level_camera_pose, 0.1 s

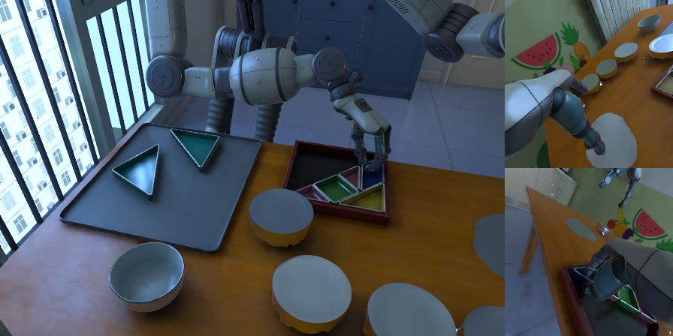R 302 561 754, 10 97 -21, 52 -23 -82, 12, tips 21 42 152, 30 75 154, 6 75 154. L 524 366 506, 0 100 0, 53 0 85, 119, tips 21 13 152, 30 -130 154, 6 -130 154. Camera 596, 1 62 79, 100 -2 0
R576640439510597479552477418012t500500500i500500500m500500500 L631592376500600500553500585119t500500500i500500500m500500500

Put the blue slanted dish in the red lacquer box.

R576640439510597479552477418020t500492501
